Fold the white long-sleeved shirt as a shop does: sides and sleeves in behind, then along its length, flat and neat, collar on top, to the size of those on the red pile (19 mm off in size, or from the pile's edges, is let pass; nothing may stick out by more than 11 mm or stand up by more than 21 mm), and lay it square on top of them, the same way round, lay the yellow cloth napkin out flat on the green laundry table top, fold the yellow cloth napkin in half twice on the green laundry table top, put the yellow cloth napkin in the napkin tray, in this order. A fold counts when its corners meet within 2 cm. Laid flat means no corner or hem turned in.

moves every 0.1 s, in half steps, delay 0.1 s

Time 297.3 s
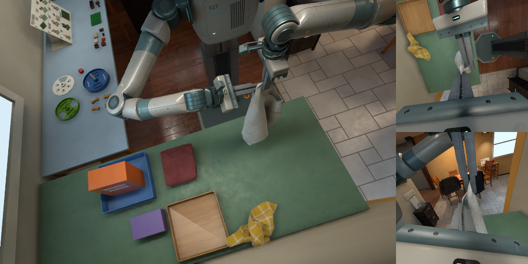C566 R529686369589532534522534409004e388685361 L530675360500600500476500597003e608625389

hold
hold
hold
hold
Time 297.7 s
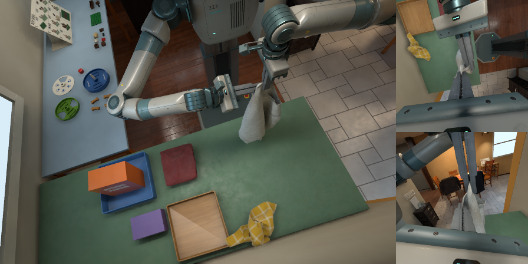C566 R529686369589532534522534409003e388686361 L530675360500600500476500597003e608625389

hold
hold
hold
hold
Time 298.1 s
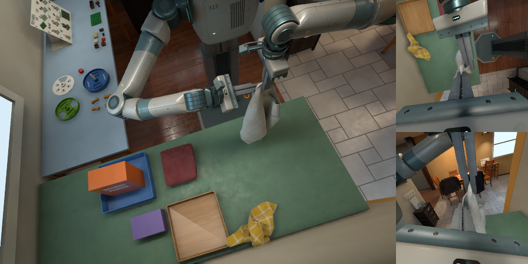C566 R529686369589532534522534409003e388686361 L530675360500600500476500597003e608625389

hold
hold
hold
hold
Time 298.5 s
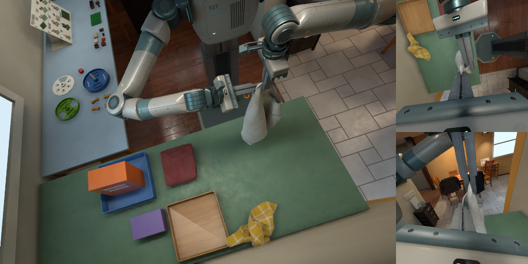C566 R529686369589532534522534409003e388686361 L530675360500600500476500597003e608625389

hold
hold
hold
hold
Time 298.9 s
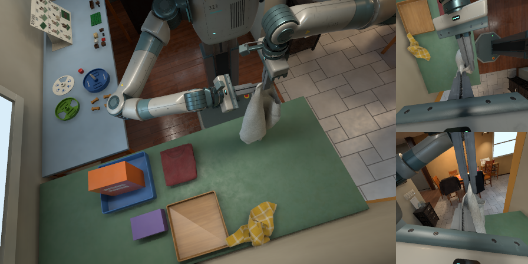C566 R529686369589532534522534409003e388686361 L530675360500600500476500597003e608625389

hold
hold
hold
hold
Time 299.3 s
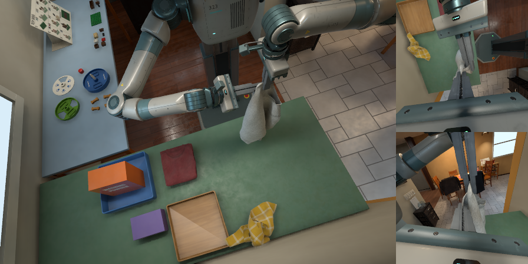C566 R529686369589532534522534409003e388686361 L530675360500600500476500597003e608625389

hold
hold
hold
hold
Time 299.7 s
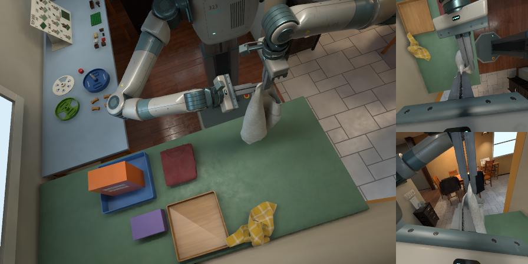C566 R529686369589532534522534409003e388686361 L530675360500600500476500597003e608625389

hold
hold
hold
hold
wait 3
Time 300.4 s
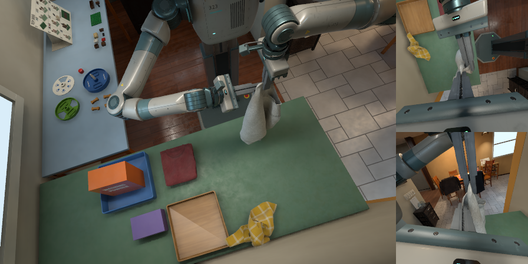C566 R529686369589532534522534409003e388686361 L530675360500600500476500597003e608625389

R500498502
R496498502498500500500
R490496500494500500500
R480492497490500498500
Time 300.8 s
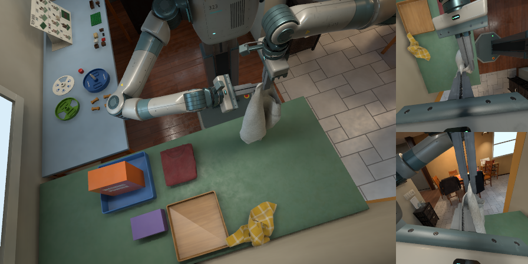C566 R528686369589532533522533408003e388685361 L530675360500600500476500597003e608625389

R470488493484500497500
R466484491482500495500
R466482491480500495500
R470482489480500499500
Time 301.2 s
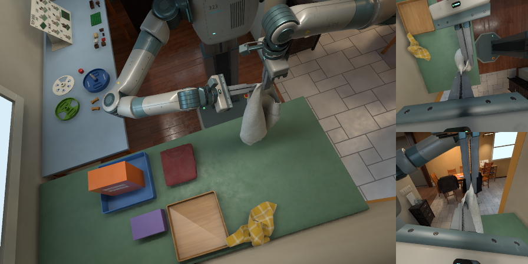C566 R523684367589533530523525406003e383684363 L530675360500600500476500597003e608625389

R474482489478500503500
R479480485476500507500
R483478483476498511500
R485476481475498515500
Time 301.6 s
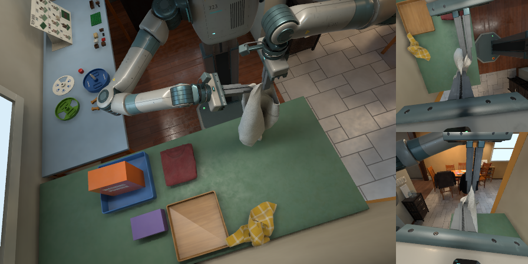C566 R518681364589539526523512403003e379681364 L530675360500600500476500597003e608625389

R487474479477498515500
R491478482482498511500
R492482488486500507500e506470490
R496488494492500504500
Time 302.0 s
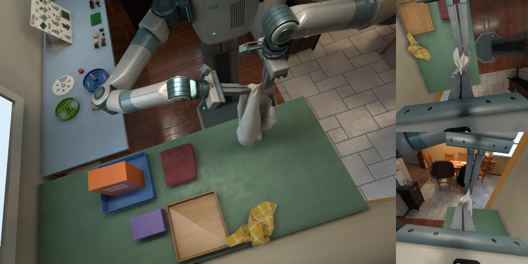C566 R516678360585548521523502403003e380673362 L530675360500600500476500597003e608625389

hold
hold
hold
hold
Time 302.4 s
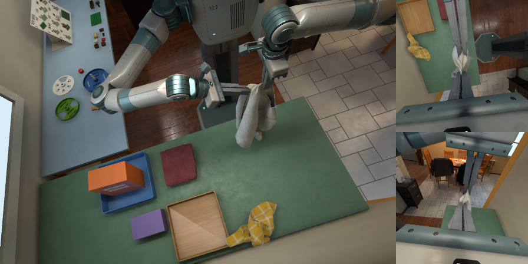C566 R515677360584550520523500403003e380671362 L530675360500600500476500597003e608625389

hold
hold
hold
hold
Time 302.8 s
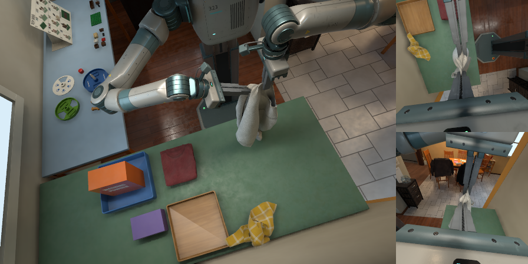C566 R516677360584550520523500403003e380671362 L530675360500600500476500597003e608625389

hold
hold
hold
hold
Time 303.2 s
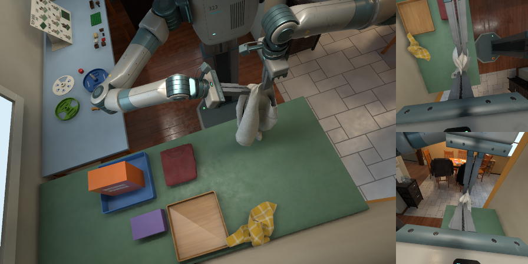C566 R516677360584550520523500403003e380671362 L530675360500600500476500597003e608625389

hold
hold
hold
hold
hold
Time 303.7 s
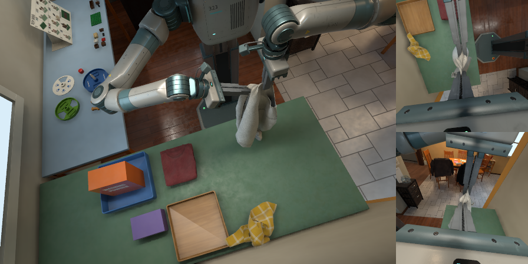C566 R516677360584550520523500403003e380671362 L530675360500600500476500597003e608625389

hold
hold
hold
hold
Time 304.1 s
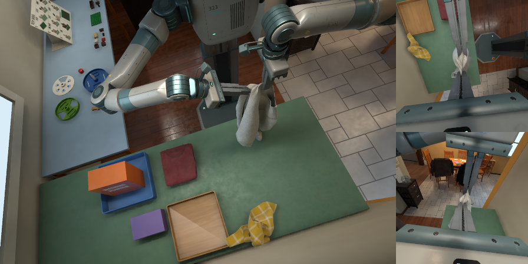C566 R516677360584550520523500403003e380671362 L530675360500600500476500597003e608625389

hold
hold
hold
hold
hold
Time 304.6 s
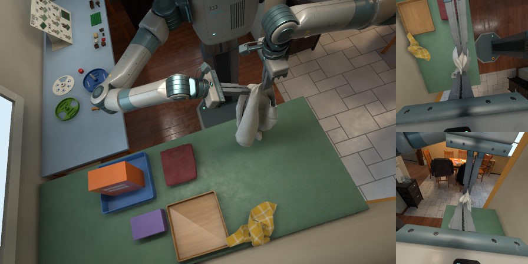C566 R516677360584550520523500403003e380671362 L530675360500600500476500597003e608625389

hold
hold
L502498504498500500514
L502498504498500500512
L502498504500500500514
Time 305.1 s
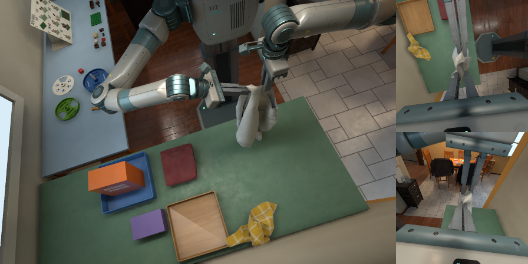C566 R515677360584550520523500403003e380671362 L530675360500600499476501597017e608625390

R502498504
hold
hold
hold
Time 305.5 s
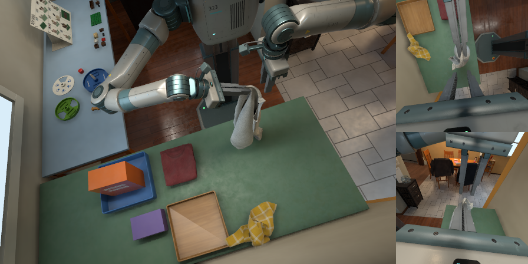C566 R515677360584550520523500403003e380671362 L530675360500600500476500597030e608625390

hold
hold
hold
hold
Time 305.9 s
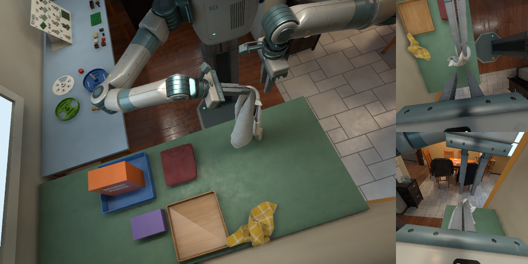C566 R515677360584550520523500403003e380671362 L530675361500600500476500597030e608625390

hold
hold
hold
L510492504498500502500
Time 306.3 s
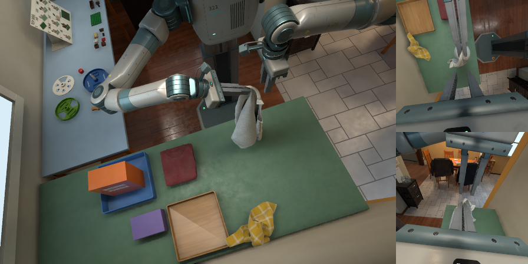C566 R515677360584550520523500403003e380671362 L530675360500600500476500597030e608625390

R500500502498500502500 L520482507498500504500
R500500502498500506500 L536468511498500510500
R498500502498500508500 L549456516497500514500
R498496502498500510500 L559452520495500518500
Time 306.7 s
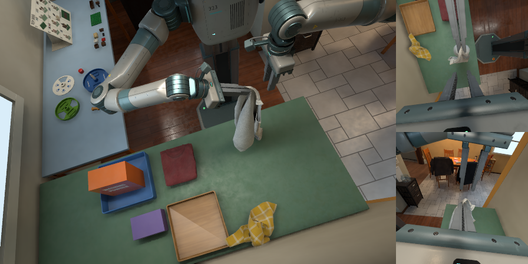C566 R515677359583552520523500403003e380670362 L534671361497600499476501597030e612625392

R498494502498500510500 L561456522495500518500
R496492502498500512500 L561466520495500520500
R496492502495500514500 L559476516495500522500e576526559
R494490500495500518500 L562488514495500526500
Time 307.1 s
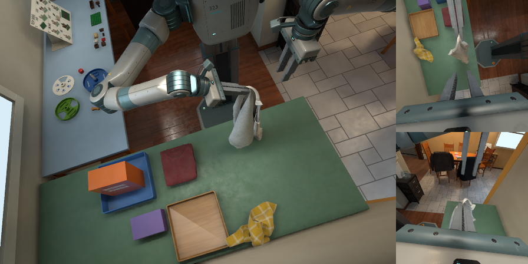C566 R514677359580557519523500403003e381667360 L544664364485599495476501597030e624627401

R494486498493500524500 L563498516493500530500
R494482498493500528500 L567510517493500532500
R496476500493500530500 L569516517491500534500
R496470500493500530500 L565522516491500534500
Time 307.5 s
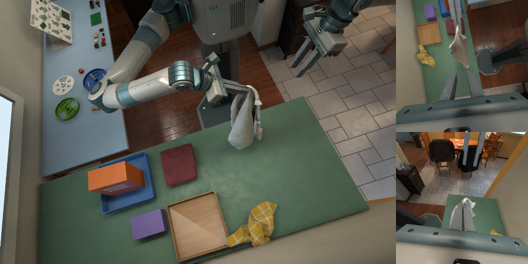C566 R513675358571568517523500403003e386660357 L555665366468594491476501597030e639635414

R496466500493500530500 L561526516493500534500
R492462498491500530500 L554530514493500534500
R490460498491500530500 L550532512493500534500
R490460498493500530500e552424488 L540536510491500534500
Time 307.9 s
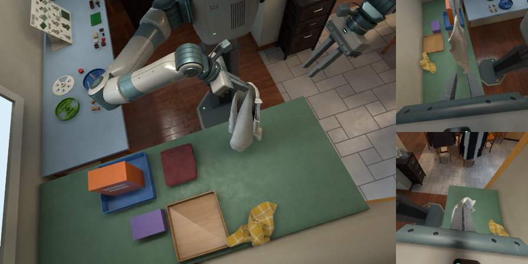C566 R513669358558581514523500403003e394648353 L566670369449585487476500597030e652648430

R490464498493500530500 L532538509491500534505e535556587
R490468498493500530500 L520540507491500534500
R490472500493500530500 L510540506493500534500
R490474500493500528500 L502542504493500534500
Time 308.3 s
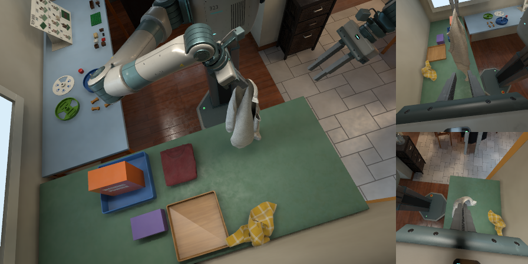C566 R511663357542590510524500403003e403636351 L572677370433572483476501597035e659658446

R490476498493500528500 L498546504493500534504
R490476498491500528500 L498552504491498534500
R492476498491500530500 L498560506491498534503
R492478500491500530500 L496568506491500534500
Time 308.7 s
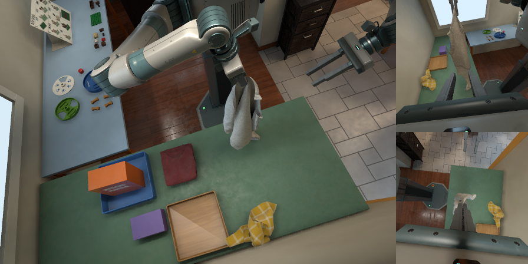C566 R510659356526596506524500403003e412626351 L572685370420556480476500597042e661667457

R494478500493500530500 L496574502493500534504
R494478498493500530500e556440512 L496580500493500534500e495550526
R494478498493500528500e551426520 L496584498493500534503
R494480498493500528500e547420528 L496588498491500532500
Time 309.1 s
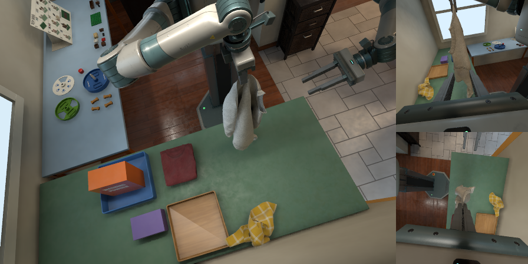C566 R510656356508600502524500403003e422617352 L572699370410537478476500597049e661675465

R494482500491500526500e545426530 L496586498493498530500
R492486500493500520500e539442527 L496570500493498524500
R494490500495500514500 L496546502495498516500e484554501
R494494502498500508500 L496524504498500508500
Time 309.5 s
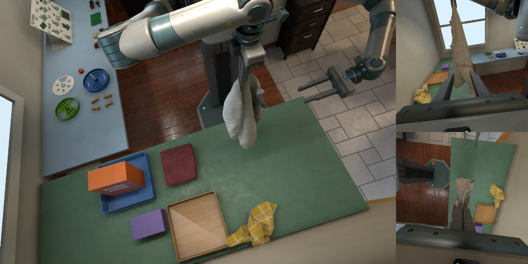C566 R510653355494600498524500403003e429604357 L572713370405520476476500597049e659685467

R494496502e510490506 L494508502500500504504
hold
L496498502500500500500
L498498504500500498497
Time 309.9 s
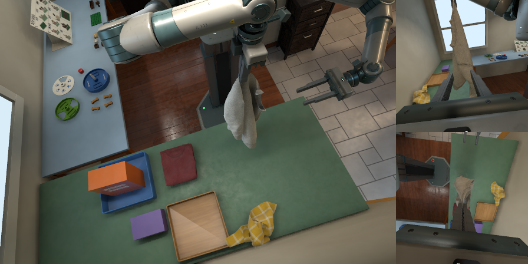C566 R509653355491600498524500403003e431601359 L571715370404517476476499597053e657690467

hold
hold
hold
hold
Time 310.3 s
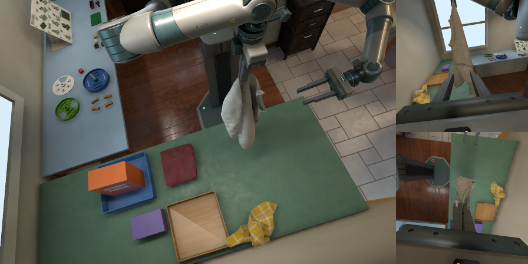C566 R509653355491600498524500403003e431601359 L571715370404518476476500597050e658690467

hold
hold
R494498502 L494496502
R492498502
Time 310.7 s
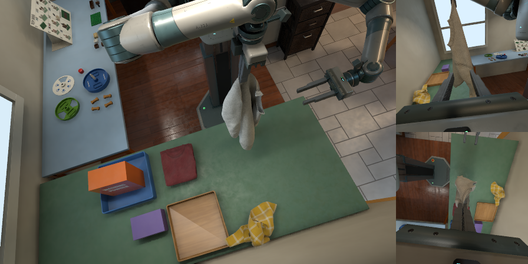C566 R509653355491600498524500403003e431601359 L571715370405518476476500597050e658690467

hold
hold
L496498502
hold
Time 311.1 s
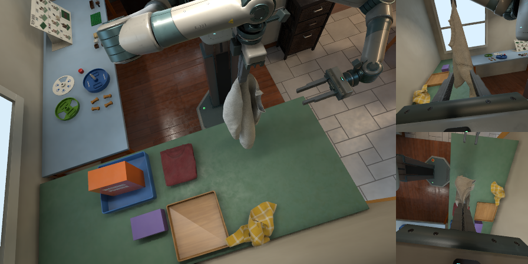C566 R509653355491600498524500403003e430601359 L571715370405518476476500597050e658690467

hold
hold
hold
hold
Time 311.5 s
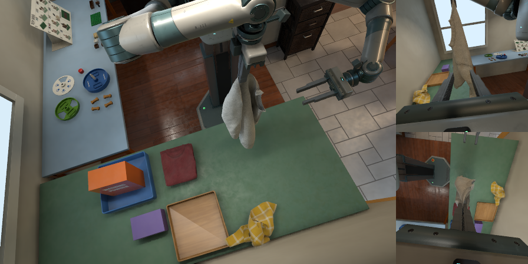C566 R509653355491600498524500403003e430601359 L571715370405518476476500597050e658690467

hold
hold
hold
hold
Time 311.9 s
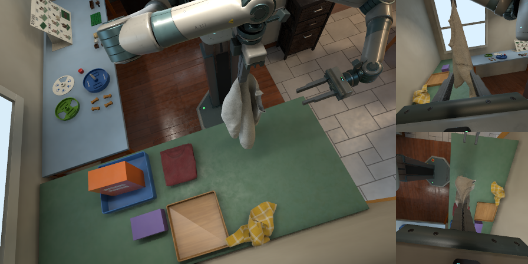C566 R509653355491600498524500403003e430601359 L571715370404518476476500597050e658690467

hold
hold
hold
hold
